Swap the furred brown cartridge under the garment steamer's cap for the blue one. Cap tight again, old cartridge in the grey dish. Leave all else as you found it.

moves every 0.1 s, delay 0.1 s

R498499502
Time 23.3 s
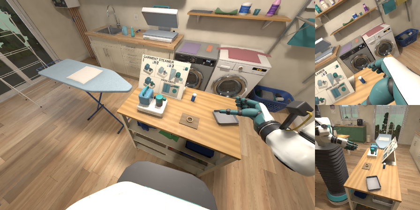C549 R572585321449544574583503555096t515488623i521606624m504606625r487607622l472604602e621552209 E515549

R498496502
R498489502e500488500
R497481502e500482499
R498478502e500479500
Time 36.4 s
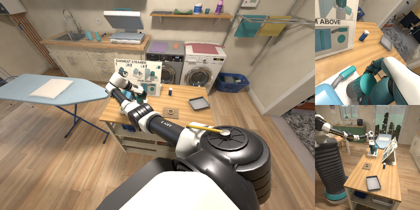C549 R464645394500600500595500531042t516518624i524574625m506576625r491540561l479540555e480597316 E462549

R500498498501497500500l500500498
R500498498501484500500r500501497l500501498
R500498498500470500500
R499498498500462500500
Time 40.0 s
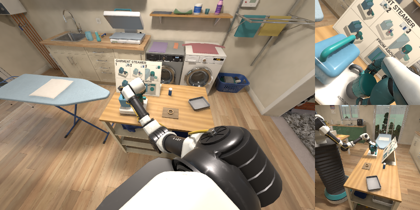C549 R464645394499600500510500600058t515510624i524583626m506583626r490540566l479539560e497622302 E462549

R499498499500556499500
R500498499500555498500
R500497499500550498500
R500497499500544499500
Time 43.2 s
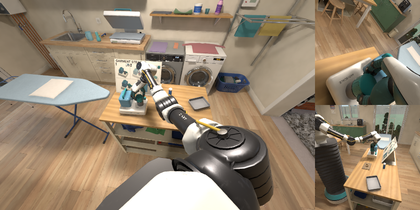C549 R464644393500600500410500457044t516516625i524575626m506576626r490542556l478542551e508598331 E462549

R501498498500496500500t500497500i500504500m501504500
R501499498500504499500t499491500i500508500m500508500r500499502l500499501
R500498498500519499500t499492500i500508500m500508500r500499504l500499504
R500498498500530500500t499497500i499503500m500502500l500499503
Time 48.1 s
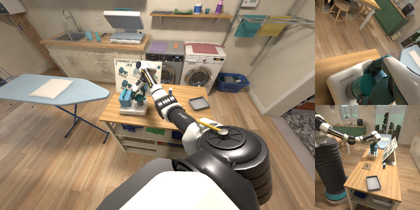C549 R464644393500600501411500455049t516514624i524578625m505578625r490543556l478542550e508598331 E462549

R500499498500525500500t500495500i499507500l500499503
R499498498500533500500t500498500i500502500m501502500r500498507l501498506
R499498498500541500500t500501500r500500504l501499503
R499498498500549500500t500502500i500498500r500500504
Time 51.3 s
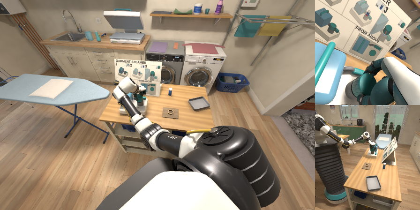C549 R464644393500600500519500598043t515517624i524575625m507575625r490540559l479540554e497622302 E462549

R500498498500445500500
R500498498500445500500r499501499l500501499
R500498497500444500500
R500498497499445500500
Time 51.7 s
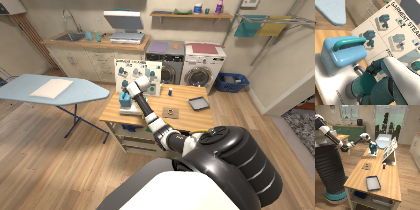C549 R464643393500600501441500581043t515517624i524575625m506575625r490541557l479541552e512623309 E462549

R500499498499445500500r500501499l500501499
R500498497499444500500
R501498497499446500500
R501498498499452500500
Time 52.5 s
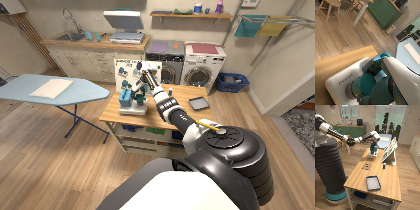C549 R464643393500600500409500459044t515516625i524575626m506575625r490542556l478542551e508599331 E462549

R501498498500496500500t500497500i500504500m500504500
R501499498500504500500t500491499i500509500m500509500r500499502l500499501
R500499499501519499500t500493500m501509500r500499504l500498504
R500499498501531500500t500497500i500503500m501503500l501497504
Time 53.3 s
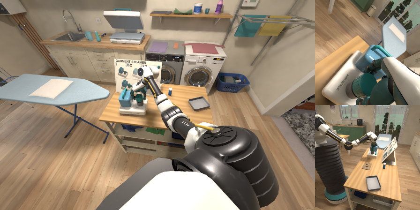C549 R464643393501600500402501521059t515510624i524583626m506584626r490540564l479540557e517617318 E462549

R498498499501556500500r500500502l500500502
R499499499500556500500
R499498500500556500500
R499499500501556499500
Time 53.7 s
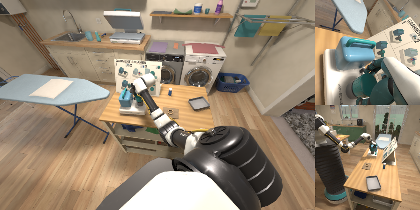C549 R464643393499600499448500586058t515510624i524583626m506584626r490540566l478539559e507624305 E462549

R499498499501556498500
R499499499500556498500
R499498499500556499500
R500498499500556499500
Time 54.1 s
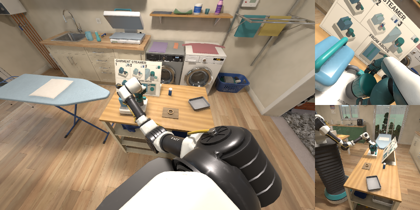C549 R464644394499600500528501596058t515510624i524583626m506584626r490540566l478539559e492618303 E462549

R500498499500554499500
R500497499500548499500
R500497499500543499500t500501500i500499500m500498500
R500497499500532499500t500505500i500495500m500495500
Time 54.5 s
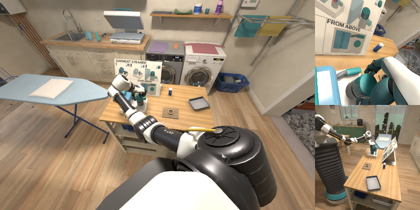C549 R464644394499600500585500552058t515510624i524583626m506583626r490540566l478539559e483603313 E462549

R501497498500517499500m500495500
R501498497500506500500t500505500i500495500m500494500
R500497498t500504500i500495500m500494500
Rt500499500i500494500m500494500
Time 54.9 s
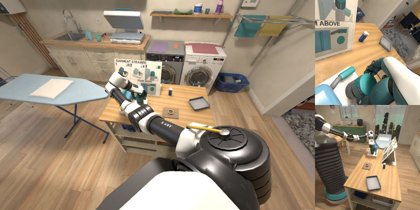C549 R464644393500600501595500530048t515514624i524578626m506577626r490540566l478539559e481598315 E462549

Rt499500500i500499500m500498499
Rt501517497i499492498m500492497r500500499l501500499
R499498499500489500500t502534492i498485497m499485495r500500497l501500497
R499498499500474500500t504542486i498480495m499480493
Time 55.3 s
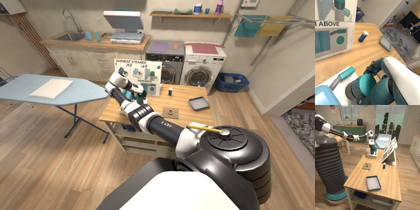C549 R464643394500600500595500532044t515516624i524575625m506576625r490540565l479539559e481600314 E462549

R499497498500463500500t504540487r500500497l501500497
R500497498500455500500t504541486i498478494m500478492r500500497
R500498498500448500500l500500498
R500498498500445500500r500500497l500500498
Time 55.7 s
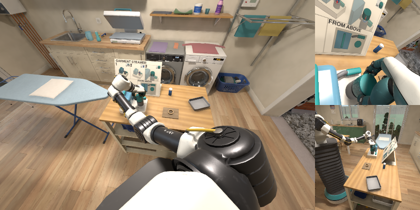C549 R464643394500600500562500579043t515517624i524574625m506575625r490540561l479539555e489615305 E462549

R500498498500444500500
R500498498500443500500r500501497l500501498
R500498498501444500500
R500498497500444500500
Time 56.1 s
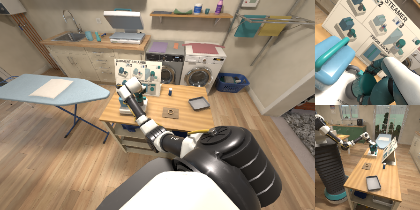C549 R464643394500600500484500599043t515517624i525574625m506575625r490541558l479540553e503624303 E462549

R501498498500444500500r500501498l500501499
R501498498499443500500
R501498498499443500500
R501498498499445500500r499502499l500501499
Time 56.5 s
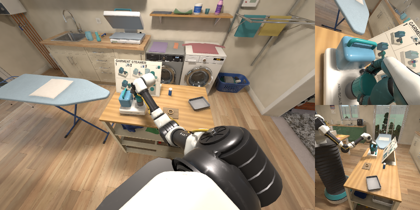C549 R464643393501600501416501555043t515517624i525574625m506575625r490542556l478541552e516619315 E462549

R501498498499446500500
R501498498499451501500
R501498499499458500500
R501498499499463500500
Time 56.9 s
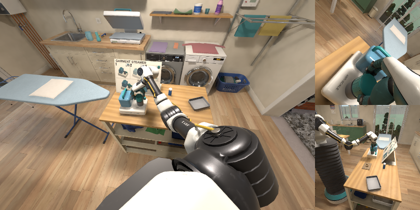C549 R464643393500600501402500483042t515517624i525574625m506575625r490543556l478542551e512605328 E462549

R501496498499473500500
R501494498
R501494498t503537488i497481495m499480493
R501496498500500500500t502530492i497485496m500484495
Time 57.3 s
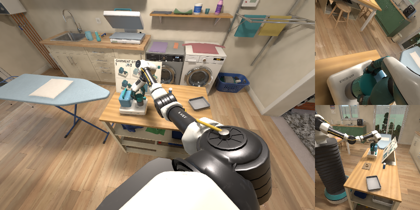C549 R464642393500600500411500454042t515517624i525574625m506575625r490543556l478542551e507597332 E462549

hold
Ri498485497
hold
hold
hold
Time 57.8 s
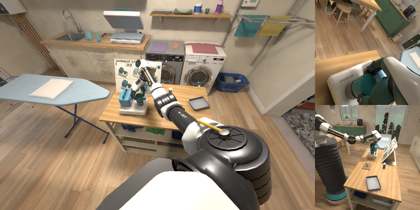C549 R464642393500600500411500454043t515517624i524574625m507575625r490543556l478542551e507597332 E462549

R499498497
hold
hold
hold
R500484498500506500500
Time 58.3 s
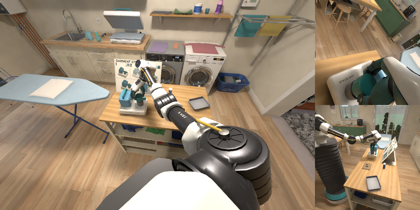C549 R464642393500600500411500454043t515517624i524574625m507575625r490543556l478542551e507597332 E462549

R501469498500512500500
R504464498500517500500
R508468498500522500500t503534490i498484496m499482494
R516479498500527500500t502532491i498485497m499482495
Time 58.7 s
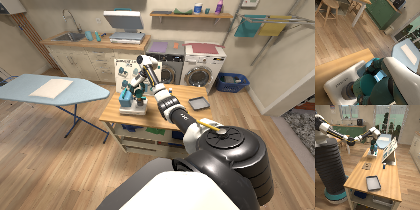C549 R466629393500600500403500476042t516517624i524573625m507575625r490543556l478542551e514602330 E462549

R524490497500531500500t503536489i498483496m499481494
R528497497500533500500t503539487i498481495m499479493
R529499497500533500500t504541485m499478492
R529502497500534500500
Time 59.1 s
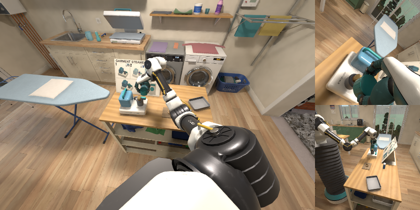C549 R477627392500600501403500523042t516517624i524573625m505575625r490543556l478542551e531612324 E462549

R527505498500534500500t503541486i498480495
R526509498500533500500
R525515498500533500500
R521527498500532500500
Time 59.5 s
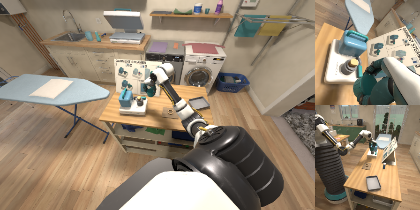C549 R488632392500600500425500566041t516517624i524573625m505575625r490543556l478542551e543618315 E462549

R517539498500531500500
R512549498500528500500
R508554498500525499500
R506555498500523499500
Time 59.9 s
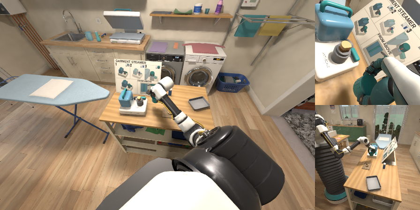C549 R494651391500600500459500591041t516517624i524573625m505575625r490543556l478542551e541627303 E462549

R505550498500520499500
R503538499500514500500
R501526499500507500500
R500514499
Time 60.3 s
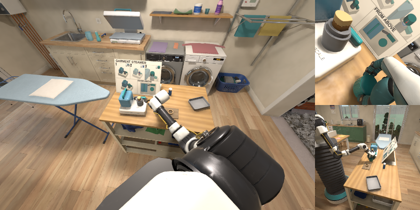C549 R496668391500600500479500598041t516517624i524573625m505575625r490543556l478542551e536631296 E462549

R500506499t501534490i498484496m501481494
Rt500529492i498487497m501484495
hold
hold
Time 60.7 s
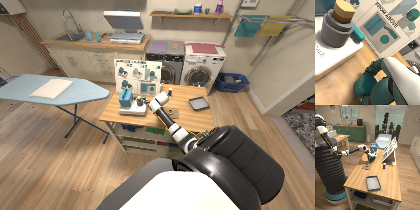C549 R496670391500600500479500598042t515517624i524573625m507576625r490543556l478542551e536631296 E462549

hold
R499499499
R499500499
hold
Rt503532491i498486496m499483495
Rt503536489i498484496m499481494
Rt504540487i497482495m499479493
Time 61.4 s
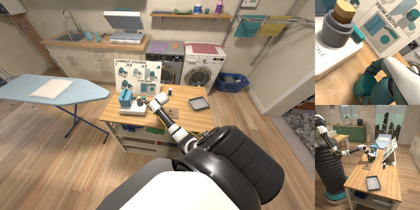C549 R496670391500600500479500598042t514517624i524572625m506576625r490543556l478542551e536631296 E462549

Rt503532491i498486497m500483495
R499500499500501500500t501511498i500495499m500494499
R499500500500503500500t500499500i501501500m500501500
R500500499500503499500t500497500i500503500m500503500
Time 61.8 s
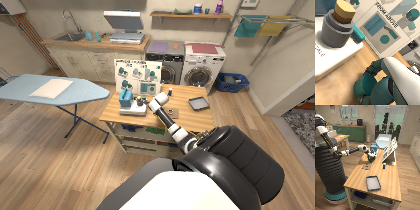C549 R496670392500600500481500598044t514515624i524573625m506576626r490543556l478542551e535632296 E462549

R500496499500504499500t500496500i500505500m500505500
R499480499502509501500t500489500i499514500m500513500r500498504l501498503
R498461499505515502500t500495500i500508500m500507500r500499503l501497504
R494453497507523503500t501497500i500506500r500498506l500499503
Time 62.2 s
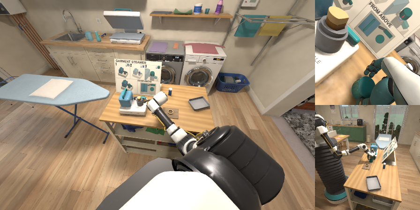C549 R496663391499600503494496600064t514507624i524585625m506587626r490542558l479540553e533632295 E462549

R489453496508530505500t501502500i500499500m500498500r500500504l500499502
R485455496508534506500m500498500r500500502l500500502
R483457497508535507500i500499500m500500499r500499504l501499505
R481462497507535508500t500506500i500498500m500498499l501500504
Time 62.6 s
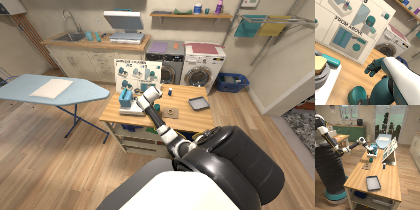C549 R490644391495598517540487590061t515509624i524584625m506585625r490541563l478539557e517631294 E462549

R478467496507535508500t500503500i500498500m500497500
R474475496507535509500t500508500i499496500m500496500
R469483495507535510500t500501500i500497500m500497500r500500501
R465491495507533511500t500506500i500497500m500498500r500501500
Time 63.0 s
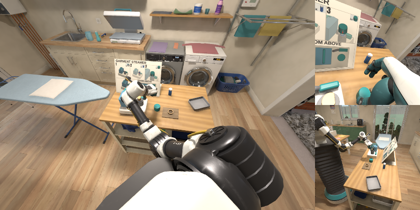C549 R480634390493595530581488557051t515515624i523580625m506581625r490540566l479539559e497624297 E462549

R462497494507532512500t500499500i501500500m501500500
R466500495506527511500t500504500i500498500m500498500r500500499
R474500496504521509500t500498500i500499500m500499500r500500501
R486499497502512505500
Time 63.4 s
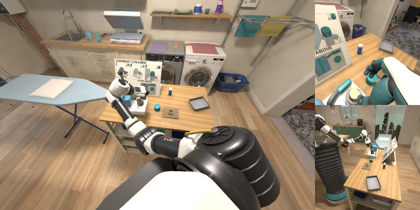C549 R466634389494591541598498520047t515517624i524579625m506580625r490540566l479540560e484615299 E462549

R495498498501504502500i500501500
hold
hold
R499511503
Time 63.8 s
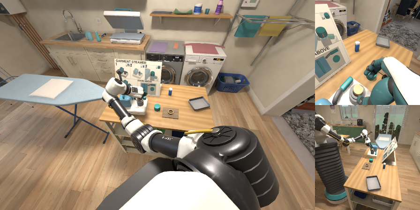C549 R465634389494590542599500516050t515515624i524579625m506580625r490541566l479540560e483614300 E462549

R498523507t500501500i500499500
R499524507500501500500m500499500
R499518505t500505500i500495500m500495500
R499510502500500501500i500495500
